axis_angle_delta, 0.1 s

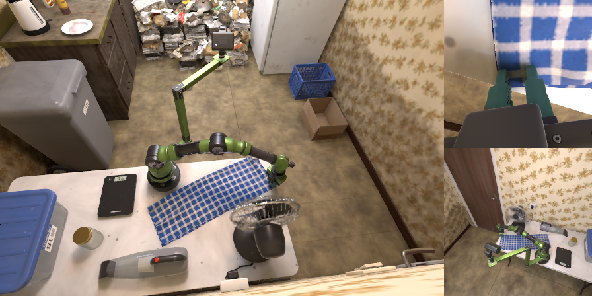R 477 336 755, 3 0 -100, -97 24 -3, 20. Camera 534 -223 1819, -32 44 -84, 78 62 3

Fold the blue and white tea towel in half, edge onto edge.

position: 0.1 -0.1 0.9; rotation: -0.80 -0.60 -0.09 0.2; gripper: 2.0
